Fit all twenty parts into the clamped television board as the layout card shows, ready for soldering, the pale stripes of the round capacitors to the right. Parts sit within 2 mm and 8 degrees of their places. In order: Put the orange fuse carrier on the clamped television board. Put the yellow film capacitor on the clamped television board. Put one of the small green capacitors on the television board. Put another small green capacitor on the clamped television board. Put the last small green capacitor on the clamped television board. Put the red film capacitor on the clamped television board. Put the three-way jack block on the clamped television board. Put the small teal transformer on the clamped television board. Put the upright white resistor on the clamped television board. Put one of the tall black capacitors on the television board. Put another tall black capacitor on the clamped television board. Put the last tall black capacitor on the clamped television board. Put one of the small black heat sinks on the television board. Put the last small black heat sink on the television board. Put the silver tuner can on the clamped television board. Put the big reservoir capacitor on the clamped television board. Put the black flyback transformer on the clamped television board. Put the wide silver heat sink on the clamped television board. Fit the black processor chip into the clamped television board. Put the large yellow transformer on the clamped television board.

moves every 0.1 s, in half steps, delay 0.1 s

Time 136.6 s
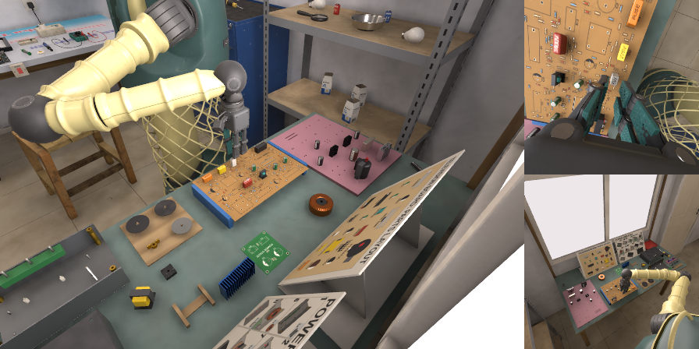C542 R483634430500600500431500573025e366591402

R550494520
R563498526
R579498530
R591496532500500500503
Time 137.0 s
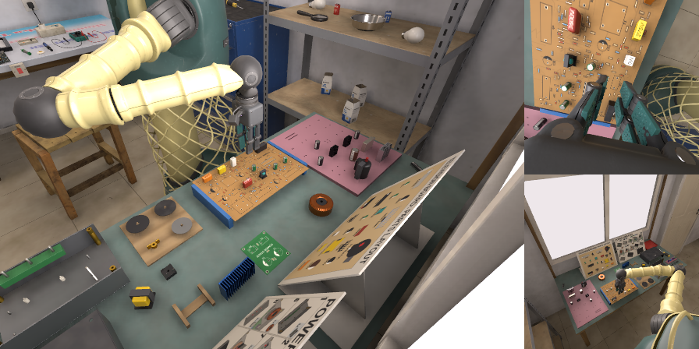C542 R494633434499600499431500573024e379583395

R596498535
R595500539
R592500542
R590498544501500498504
